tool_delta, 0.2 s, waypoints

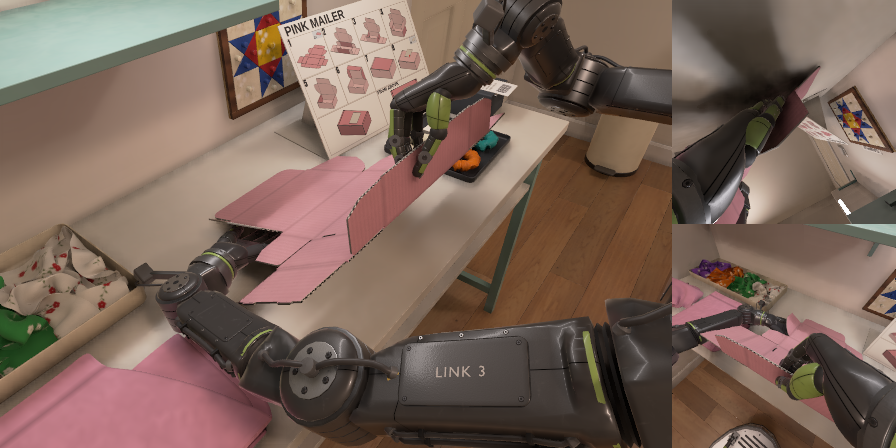R 102 350 539, -10 87 -48, -88 14 44, 0, tips 13 40 124, 20 54 125, 3 52 125, -13 49 120, -27 48 109. L -140 486 653, 22 -56 80, -31 -82 -49, 29, tips 56 -104 75, 27 -143 97, 4 -153 102, -18 -145 97, -39 -120 88. Base. Camera 596, 0 64 77, 100 0 0

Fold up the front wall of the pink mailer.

R490490513494499497500t502526488i500484493m501495497r501497499l500500500 L500500500500500500499t500500499i500500500m500500500r500500500l500498497 B500500500
